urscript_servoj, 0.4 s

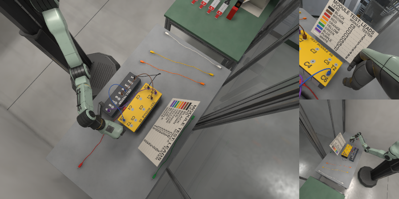R joints 52 46 76 24 -94 -32, 583 -493 182, -2 5 -100, 98 -21 -3, 15, tips 20 32 149, 20 81 150, 8 52 89, -13 49 79. Torso joints 656. Base. Camera 781 -509 1289, -6 21 -98, 96 29 0
servoj([0.9146, 0.7997, 1.3326, 0.4146, -1.6481, -0.5513])
rq_move(221)
set_thumb([0.020, 0.032, 0.149])
set_index([0.020, 0.081, 0.150])
set_middle([0.008, 0.052, 0.089])
set_ring([-0.013, 0.049, 0.079])
set_torso([0.656])
set_base([0.000, 0.000, 0.0000])

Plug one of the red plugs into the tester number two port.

servoj([0.9817, 0.7713, 1.3255, 0.2776, -1.5009, -0.7432])
set_index([0.020, 0.080, 0.150])
set_ring([-0.013, 0.048, 0.079])
set_base([0.000, 0.000, 0.0005])
